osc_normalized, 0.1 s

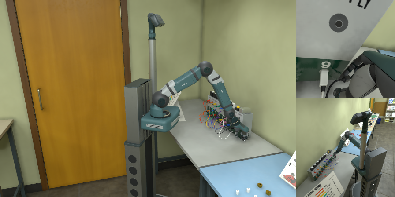R 559 295 22, -13 27 -95, 99 7 -11, 23, tips 15 21 124, 15 73 125, 6 44 74. Base. Camera 574 -1373 812, -38 87 -30, 92 39 -3

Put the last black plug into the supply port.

[-0.035, -0.057, -0.004, -0.001, -0.004, -0.016, 0.53, 0.000, 0.000, 0.000, 0.000, 0.000, 0.000, 0.000, 0.000, 0.000, 0.000, 0.000, 0.000]
